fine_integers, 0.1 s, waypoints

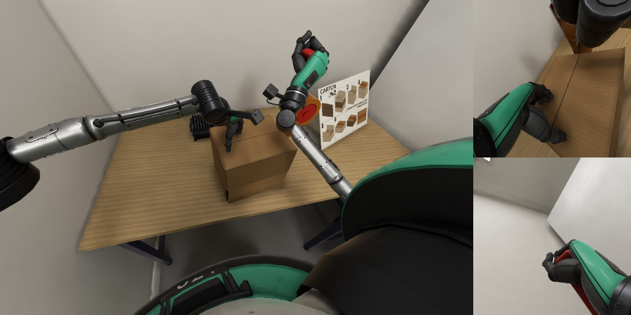R 495 -402 1281, 91 -27 32, -42 -61 67, 0, tips 37 65 102, 20 36 74, 5 33 73, -9 33 69, -23 38 54. L 451 -179 1038, 1 -1 -100, -73 68 -1, 75, tips 15 -2 125, 21 -92 125, 4 -91 126, -13 -93 122, -28 -94 107. Base. Camera 84 -31 1409, 59 -26 -76, -39 -92 1
49461,-40168,128094,14165,3581,17500,0,3672,6510,10151,1964,3551,7370,530,3318,7264,-941,3315,6919,-2343,3766,5401,45070,-17882,103768,-12519,28726,-149,7514,1489,-165,12501,2121,-9223,12520,390,-9136,12609,-1252,-9261,12158,-2757,-9398,10743,0,0,0

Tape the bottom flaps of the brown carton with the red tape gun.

49694,-40875,128247,14371,3461,17525,0,3343,7581,9479,2003,4299,5341,438,4132,5127,-963,4185,4646,-2181,3789,5366,45014,-17752,102934,-12538,28781,-11,7605,1484,-162,12424,2126,-9203,12523,388,-9632,12605,-1244,-9234,12188,-2755,-9350,10757,32,23,3
